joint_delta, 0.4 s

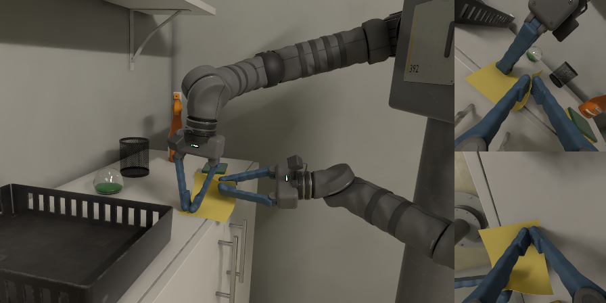R joints 72 13 -89 79 -143 100 -37, 568 -11 813, 10 -3 -99, 95 -28 10, 0. L joints -1 6 -53 105 -56 -55 -61, 497 -50 847, 98 -15 -10, -7 -84 54, 1. Camera 526 734 1113, -4 -97 -23, -100 3 5

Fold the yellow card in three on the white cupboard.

R499495500476503491487500 L482488552520567553586499
